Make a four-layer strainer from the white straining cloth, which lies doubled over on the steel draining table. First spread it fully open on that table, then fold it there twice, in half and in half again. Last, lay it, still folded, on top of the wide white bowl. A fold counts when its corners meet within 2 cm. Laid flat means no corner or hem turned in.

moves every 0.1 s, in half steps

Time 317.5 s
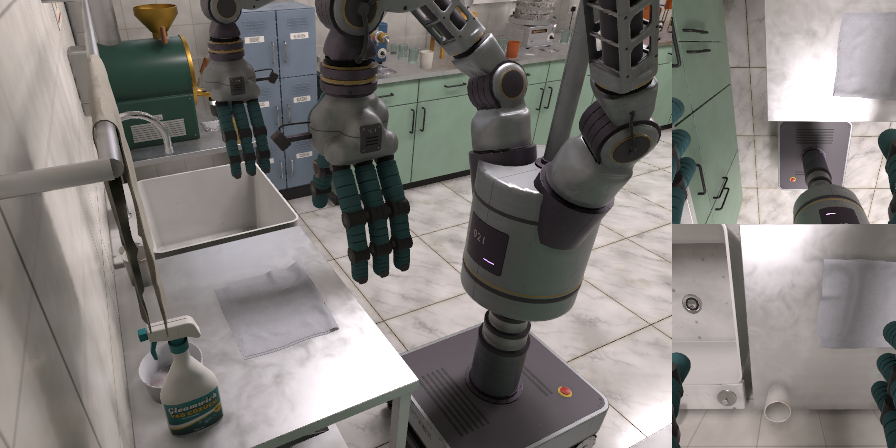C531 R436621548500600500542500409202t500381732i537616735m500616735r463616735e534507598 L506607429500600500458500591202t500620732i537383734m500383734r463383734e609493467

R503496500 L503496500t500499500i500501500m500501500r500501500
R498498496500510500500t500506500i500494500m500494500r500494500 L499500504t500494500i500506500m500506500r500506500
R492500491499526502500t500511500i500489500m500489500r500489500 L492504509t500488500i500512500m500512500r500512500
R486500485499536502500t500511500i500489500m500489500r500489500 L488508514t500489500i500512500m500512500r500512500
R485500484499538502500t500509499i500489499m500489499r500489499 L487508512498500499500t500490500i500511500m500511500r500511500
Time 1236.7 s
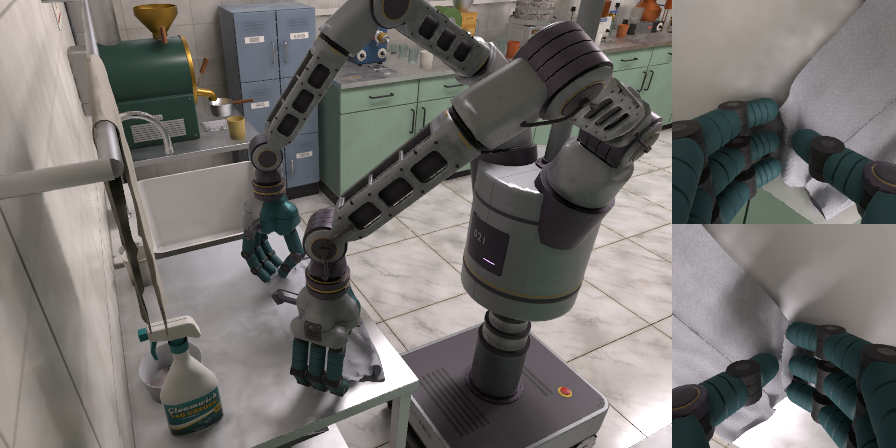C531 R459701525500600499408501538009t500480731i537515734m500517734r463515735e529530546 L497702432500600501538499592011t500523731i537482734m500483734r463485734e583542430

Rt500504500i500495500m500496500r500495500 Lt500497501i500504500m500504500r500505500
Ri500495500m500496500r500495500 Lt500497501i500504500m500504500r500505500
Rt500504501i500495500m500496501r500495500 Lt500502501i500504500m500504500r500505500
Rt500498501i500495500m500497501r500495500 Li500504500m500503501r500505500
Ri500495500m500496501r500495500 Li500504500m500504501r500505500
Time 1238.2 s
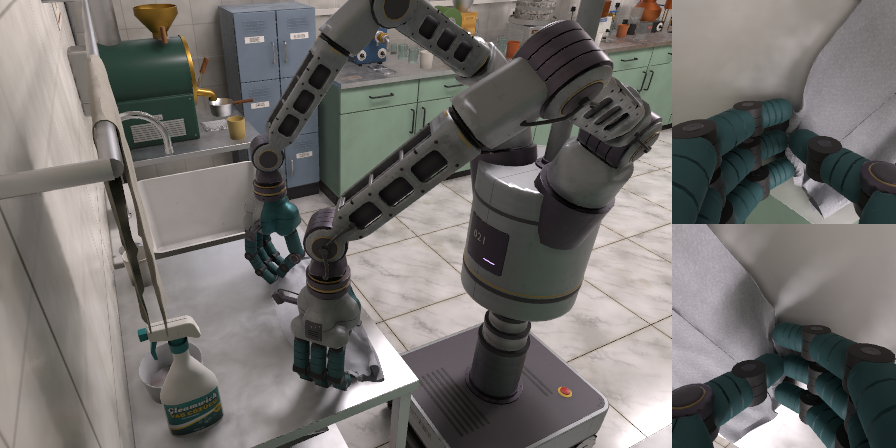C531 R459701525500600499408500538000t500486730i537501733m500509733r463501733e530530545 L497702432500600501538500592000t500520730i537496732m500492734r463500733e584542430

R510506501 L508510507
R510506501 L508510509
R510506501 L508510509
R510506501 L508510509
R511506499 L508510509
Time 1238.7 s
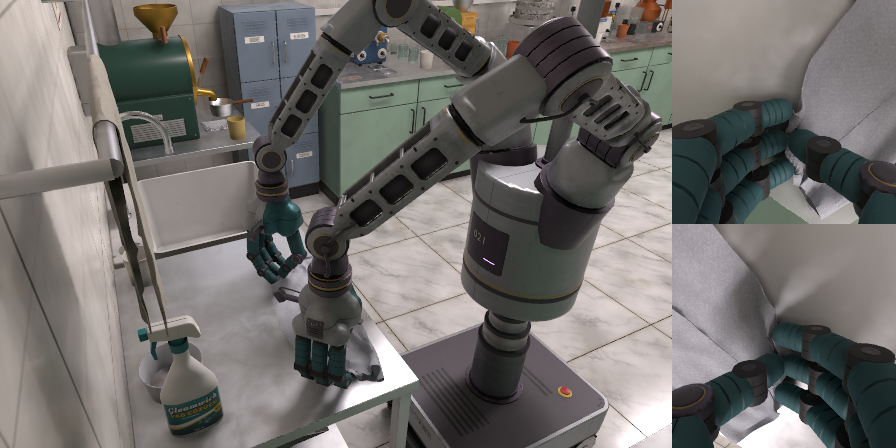C531 R460701524500600500408500538000t500486730i537501733m500509734r463501733e531529545 L498702434500600500538500592000t500519730i537496732m500492734r463500733e583541431

R511506499 L509510511
R511506499 L509510511
R510506501 L508510509
R511506499 L508510509
R511506499 L508510509
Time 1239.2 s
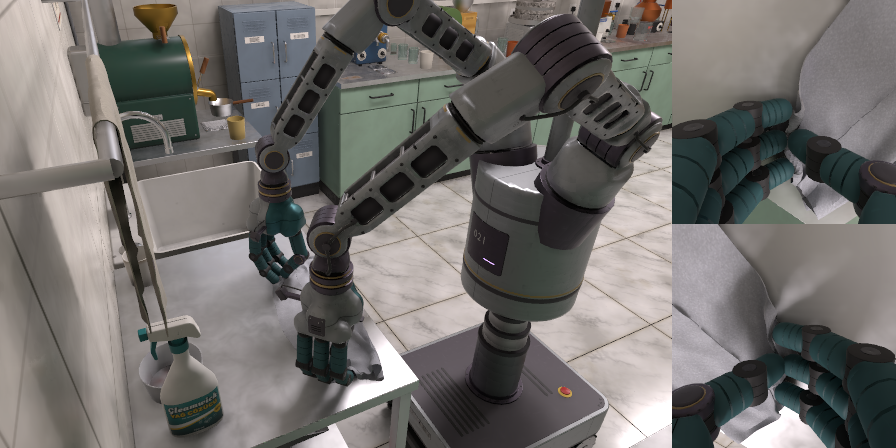C531 R462701524500600500408500538000t500487730i537501733m500510733r463501733e531528544 L498702435500600500538500592000t500519730i537496732m500492734r463500733e583540431

R510506498 L508510509
R508506499 L506510508
hold
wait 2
R504502501 L505506504
R504498501 L505502504
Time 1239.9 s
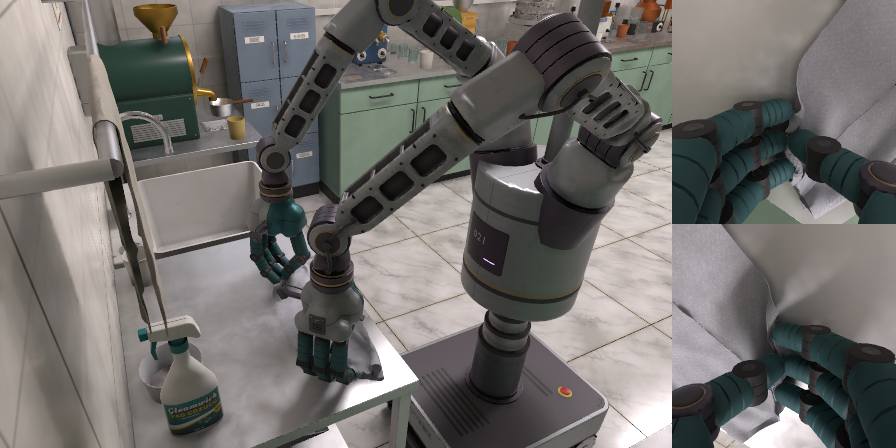C531 R463701523500600500408500538000t500487730i537501733m500510734r463501733e532528544 L499702436500600500538500592000t500519730i537496732m500492734r463500733e583540432

R504490501 L505494504
R503482503 L506484502
R503470503 L506472502
R503462503 L503462503
R503456503 L502454501
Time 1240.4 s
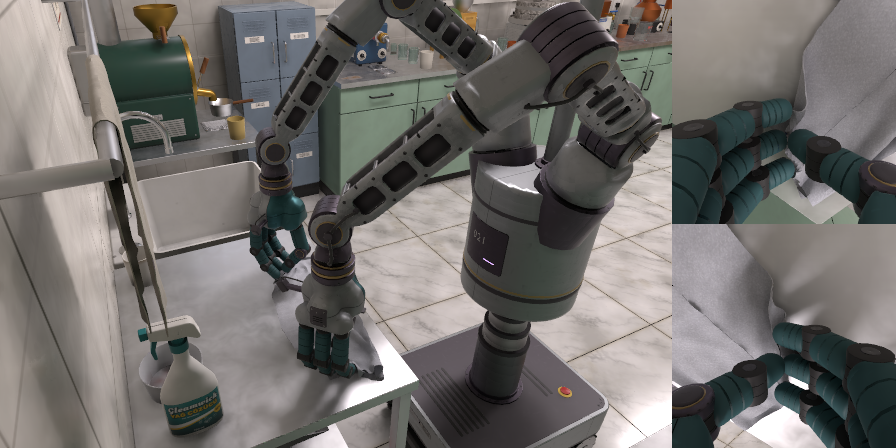C531 R463695523500600500408500538000t500487730i537501733m500510734r463501733e534524545 L499696436500600500538500592000t500519730i537496732m500491735r463500733e585536432

R502454501 L502452501
R502466501 L500466503
L500484503
R500498503t500504498i500503500r500503500
Rt500499500i500506501m500497499r500506501
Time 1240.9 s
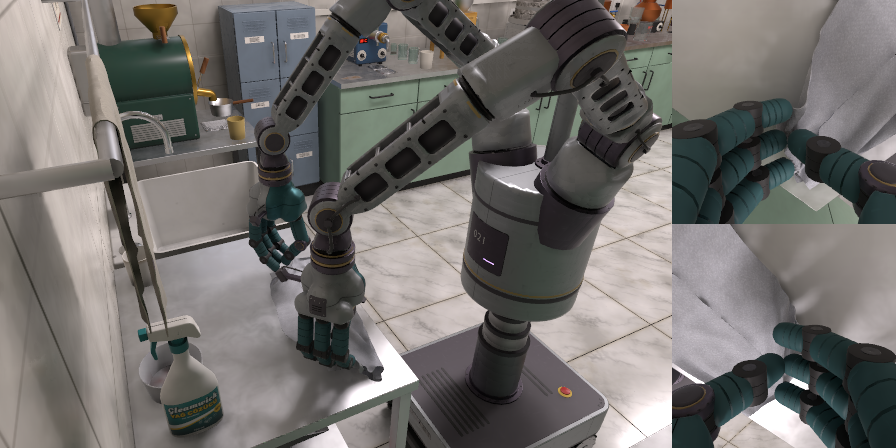C531 R463690523500600500408500538000t500486730i537502732m500510734r463502733e537521546 L499691436500600500538500592000t500519730i537496732m500491735r463500733e587533433

Rt500497501m500498500
hold
Ri500502501
Rt500502499i500500501m500497499
Rt500506498i500498499m500495498r500498499
Rt500508497i500496498m500494498r500497499
Rt500505499i500498499m500496499r500499500
Rt500499501i500502501m500498500r500502501
Rm500499499
Rt500499500
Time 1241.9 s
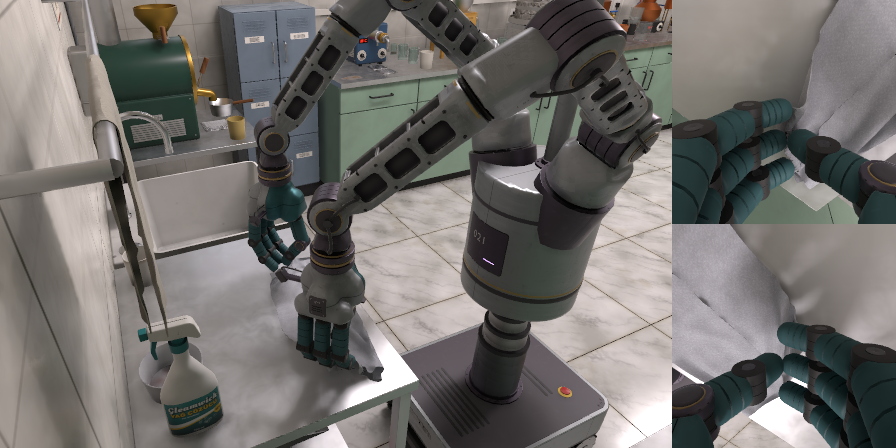C531 R463690523500600500408500538000t500484731i537507734m500510735r463507734e536521546 L499691436500600500538500592000t500519730i537496732m500491735r463500733e587533433

Rm500498499
hold
Rt500503499i500499500m500496499r500499500
Rt500506497i500498499m500495498r500497499
Rm500495498
Rt500501500i500501500m500498499r500501500
Rt500499501
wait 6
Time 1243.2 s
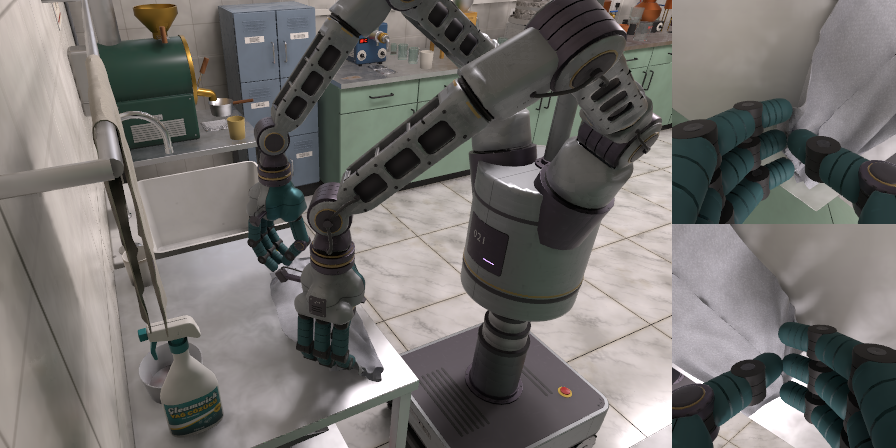C531 R463690523500600500408500538000t500484731i537507734m500510735r463507734e536521546 L499691436500600500538500592000t500519730i537496732m500491735r463500733e587533433

hold
hold
hold
hold
hold
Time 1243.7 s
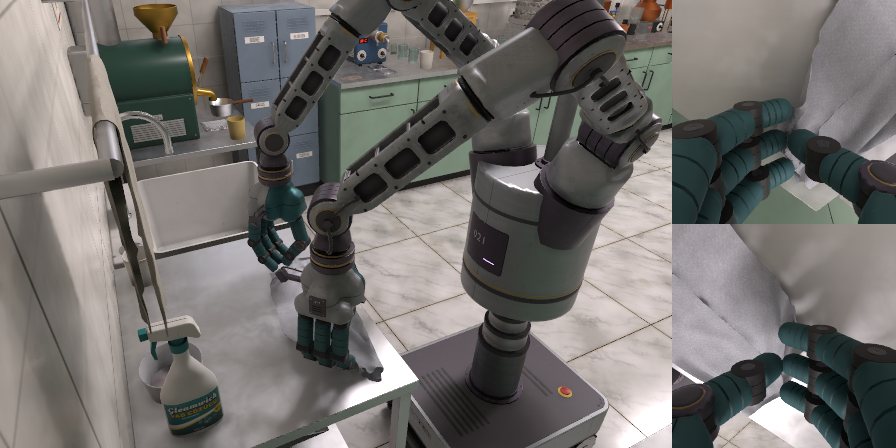C531 R463690523500600500408500538000t500484731i537507734m500510735r463507734e536521546 L499691436500600500538500592000t500519730i537496732m500491735r463500733e587533433

hold
hold
hold
hold
hold
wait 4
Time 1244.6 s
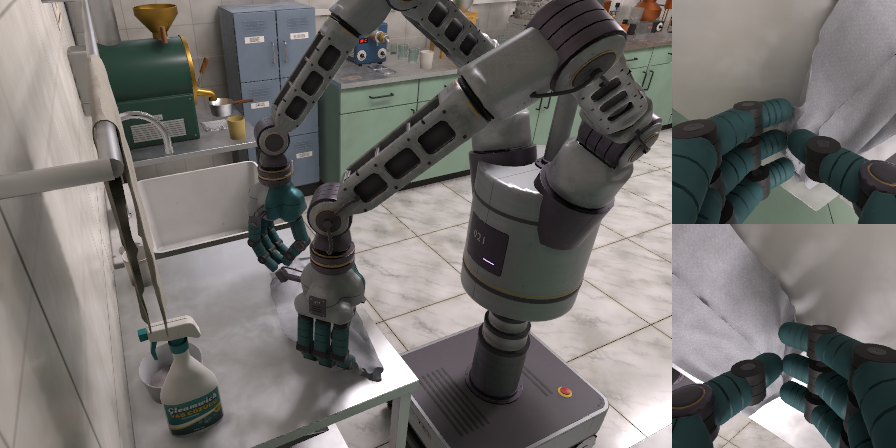C531 R463690523500600500408500538000t500484731i537507734m500510735r463507734e536521546 L499691436500600500538500592000t500519730i537496732m500491735r463500733e587533433

hold
hold
hold
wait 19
R500496503t500497500i500505501m500503500r500505501
R500494503t500486501i500518502m500509500r500518502
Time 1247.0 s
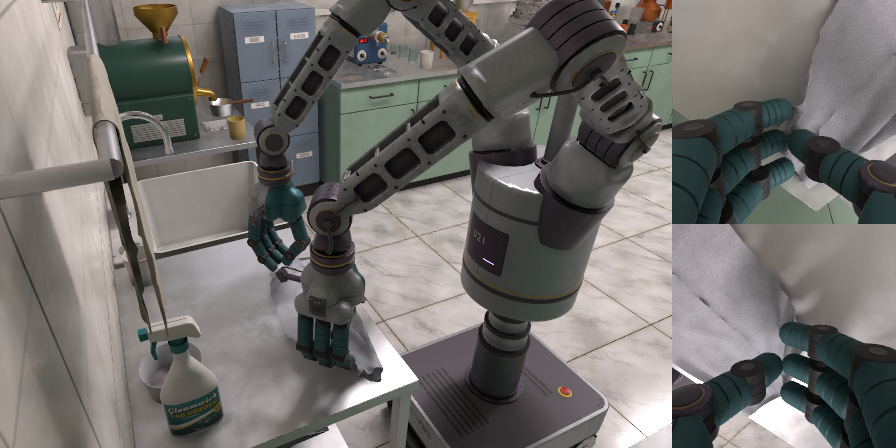C531 R463690523500600500408500538000t500483731i537509734m500511735r463510734e536521546 L499691436500600500538500592000t500518730i537496732m500491735r463500733e587533433

R502494504t500479500i500522500m500518500r500522500
R502494504t500477500i500527500m500525500r500527500
Ri500519500m500519500
R500496503t500491500m500514500
R502496504
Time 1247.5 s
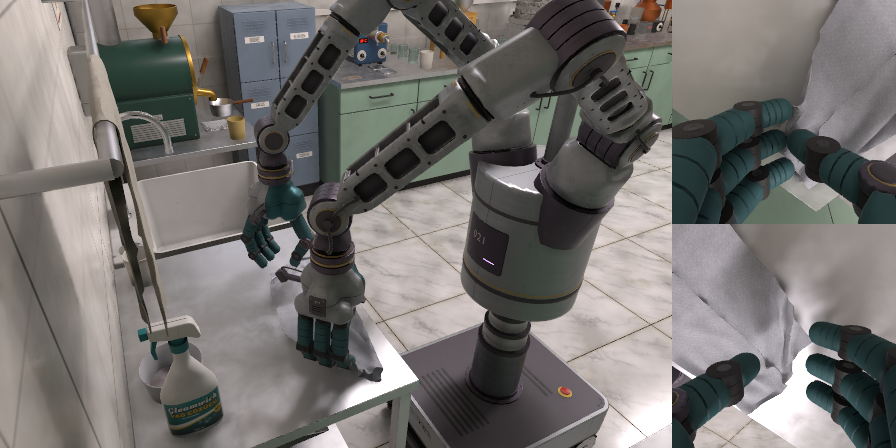C531 R463689524500600500408500538051t500458732i537539735m500538735r463539735e537520547 L499691436500600500538500592000t500518730i537496732m500491735r463500733e587533433

R502494504
R502494504
R500494503
hold
R500494503
R502494504
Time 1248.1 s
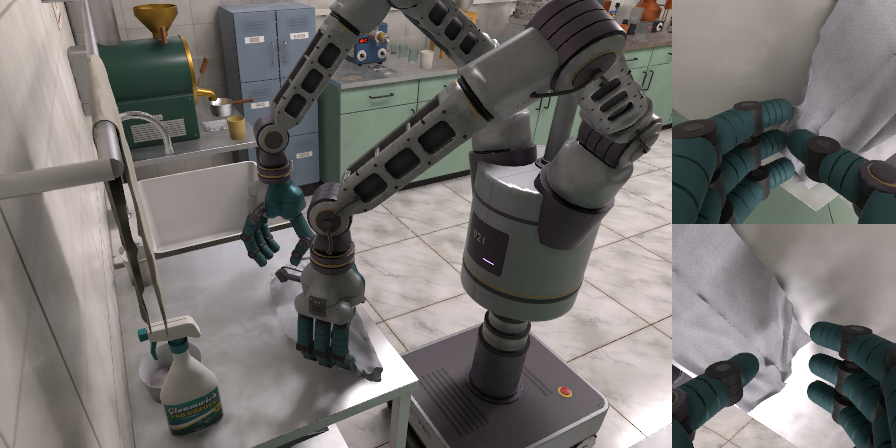C531 R463689524500600500408500538054t500458732i537539735m500540735r463540735e537520547 L499691436500600500538500592000t500518730i537496732m500491735r463500733e587533433

R500494506
hold
R502496504
R502494504
hold
